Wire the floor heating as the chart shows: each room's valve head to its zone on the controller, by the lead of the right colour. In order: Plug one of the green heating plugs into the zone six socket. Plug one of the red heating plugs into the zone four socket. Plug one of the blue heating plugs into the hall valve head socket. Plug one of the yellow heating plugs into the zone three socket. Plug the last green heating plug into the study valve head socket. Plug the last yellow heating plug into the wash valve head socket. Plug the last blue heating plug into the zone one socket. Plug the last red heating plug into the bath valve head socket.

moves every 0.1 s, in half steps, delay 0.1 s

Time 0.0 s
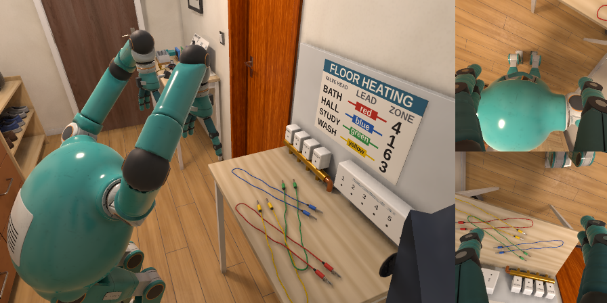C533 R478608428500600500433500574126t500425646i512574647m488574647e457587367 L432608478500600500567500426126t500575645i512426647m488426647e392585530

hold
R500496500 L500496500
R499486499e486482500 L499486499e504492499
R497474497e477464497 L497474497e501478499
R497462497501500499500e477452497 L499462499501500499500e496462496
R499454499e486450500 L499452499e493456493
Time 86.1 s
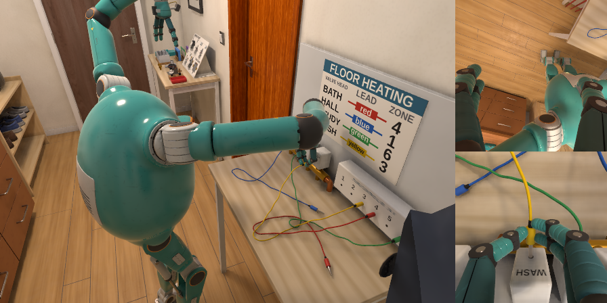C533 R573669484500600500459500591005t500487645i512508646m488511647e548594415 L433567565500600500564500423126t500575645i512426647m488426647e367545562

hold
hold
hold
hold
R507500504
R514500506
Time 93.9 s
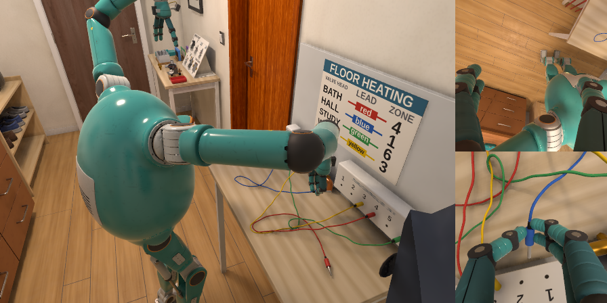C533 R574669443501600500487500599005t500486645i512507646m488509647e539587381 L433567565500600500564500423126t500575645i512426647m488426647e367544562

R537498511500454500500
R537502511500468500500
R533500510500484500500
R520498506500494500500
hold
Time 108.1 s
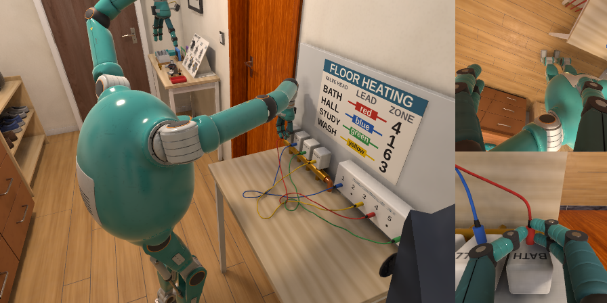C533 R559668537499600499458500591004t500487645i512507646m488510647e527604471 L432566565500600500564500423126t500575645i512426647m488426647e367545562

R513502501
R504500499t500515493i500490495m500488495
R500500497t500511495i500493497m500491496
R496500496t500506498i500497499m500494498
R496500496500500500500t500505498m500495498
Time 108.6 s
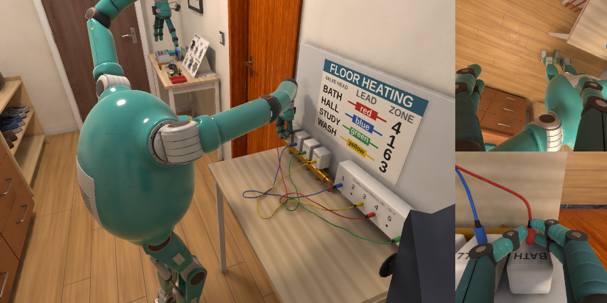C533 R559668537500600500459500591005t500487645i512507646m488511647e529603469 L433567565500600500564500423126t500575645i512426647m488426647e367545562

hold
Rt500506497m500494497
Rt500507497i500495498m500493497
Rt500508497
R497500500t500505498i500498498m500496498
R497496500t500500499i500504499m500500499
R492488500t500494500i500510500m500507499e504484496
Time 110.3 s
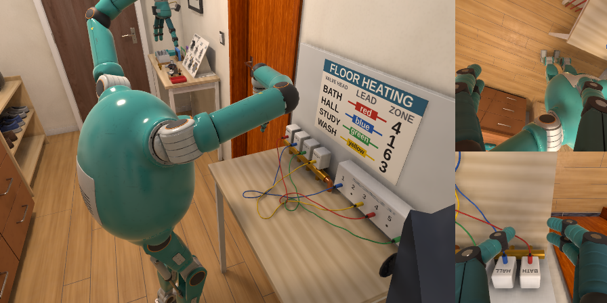C533 R527648524501600500458500591046t500468646i512531647m488531647e539586451 L433567565500600500564500423126t500575645i512426647m488426647e367545562

R463480486t500489500i500511500m500511500
R483490494
R496496499
hold
hold
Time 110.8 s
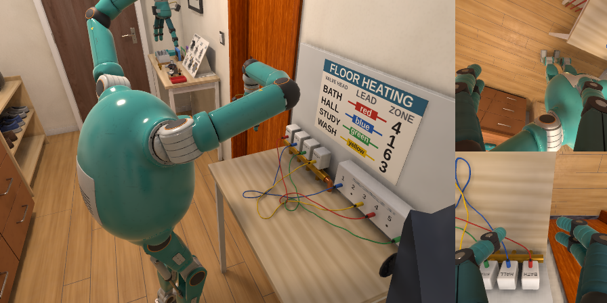C533 R520644522500600500459500591069t500456646i512542647m488542647e539582449 L433567565500600500564500423126t500575645i512426647m488426647e367545562

hold
hold
hold
hold
hold
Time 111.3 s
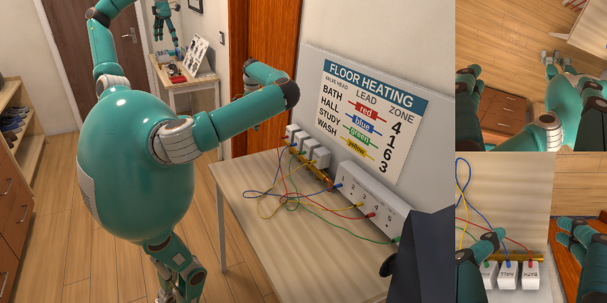C533 R520644522500600500459500591069t500456646i512542647m488542647e539582449 L433567565500600500564500423126t500575645i512426647m488426647e367545562

hold
hold
hold
hold
hold
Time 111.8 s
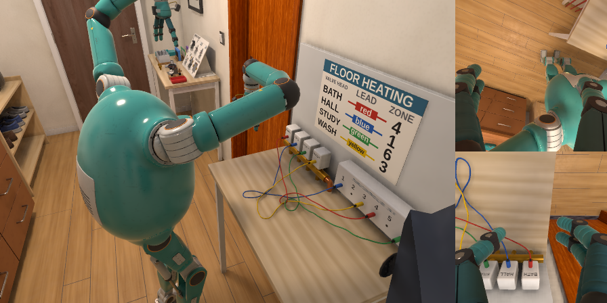C533 R520644522500600500459500591069t500456646i512542647m488542647e539582449 L433567565500600500564500423126t500575645i512426647m488426647e367545562

done
